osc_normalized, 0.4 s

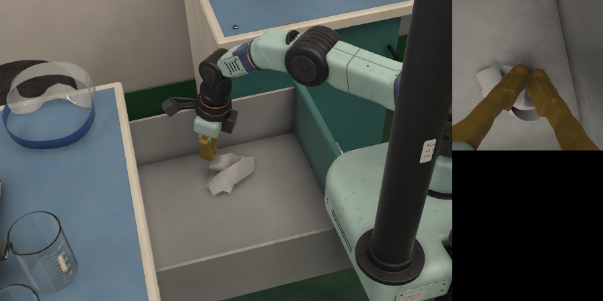R 378 309 60, 10 15 -98, 85 -53 0, 2. Camera -449 408 889, 70 -11 -71, -23 -97 -7

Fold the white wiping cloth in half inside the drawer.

[-0.016, 0.004, 0.042, -0.003, 0.000, 0.036, 1.00]
